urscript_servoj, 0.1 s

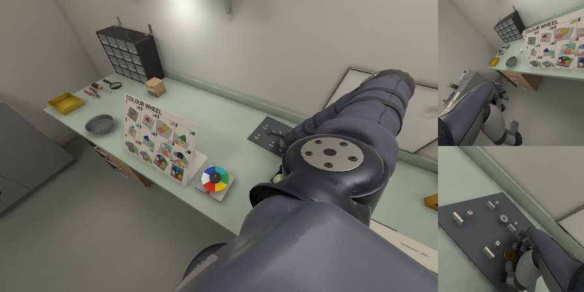R joints 68 92 -134 91 11 -35 139, 245 -668 6, 0 0 -100, 36 -93 0, 15, tips 17 25 107, 17 67 107, 6 44 64, -10 41 57, -21 40 52. L joints 68 61 -57 120 68 -75 32, 511 220 337, 0 0 -100, -92 39 0, 31, tips 16 -15 107, 16 -79 108, 6 -44 74, -10 -40 66, -21 -39 59. Torso joints 798. Head -45 52. Camera 103 -53 703, 43 -43 -79, -71 -71 0
servoj([1.1861, 1.6055, -2.3396, 1.5932, 0.1925, -0.6077, 2.4238]) # right
rq_move(214) # right
set_thumb([0.017, 0.025, 0.107]) # right
set_index([0.017, 0.067, 0.107]) # right
set_middle([0.006, 0.044, 0.064]) # right
set_ring([-0.010, 0.041, 0.057]) # right
set_little([-0.021, 0.040, 0.052]) # right
servoj([1.1861, 1.0727, -0.9960, 2.0911, 1.1906, -1.3094, 0.5562]) # left
rq_move(173) # left
set_thumb([0.016, -0.015, 0.107]) # left
set_index([0.016, -0.079, 0.108]) # left
set_middle([0.006, -0.044, 0.074]) # left
set_ring([-0.010, -0.040, 0.066]) # left
set_little([-0.021, -0.039, 0.059]) # left
set_torso([0.798])
set_head([-0.7850, 0.9081])

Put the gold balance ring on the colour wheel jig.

servoj([1.1940, 1.6312, -2.3192, 1.6144, 0.2142, -0.6165, 2.3757]) # right
rq_move(253) # right
set_thumb([0.017, 0.030, 0.104]) # right
set_index([0.018, 0.060, 0.105]) # right
set_middle([0.006, 0.045, 0.063]) # right
set_ring([-0.011, 0.042, 0.056]) # right
set_little([-0.021, 0.041, 0.052]) # right
servoj([1.1858, 1.0736, -0.9958, 2.0912, 1.1910, -1.3087, 0.5557]) # left
rq_move(171) # left
set_index([0.015, -0.079, 0.108]) # left
set_ring([-0.010, -0.041, 0.066]) # left
